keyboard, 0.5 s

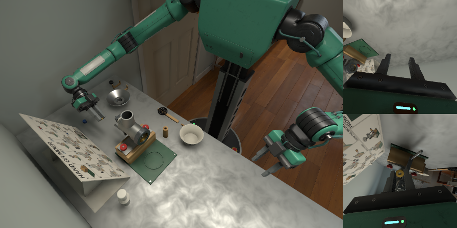R -328 738 579, 67 51 -55, 35 43 83, 20. L 306 601 275, -42 89 -17, 32 -3 -95, 46. Base. Camera 864, 1 77 63, 100 -2 0

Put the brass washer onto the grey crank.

R> d51 r31 w3 i4 e7 l37 x20
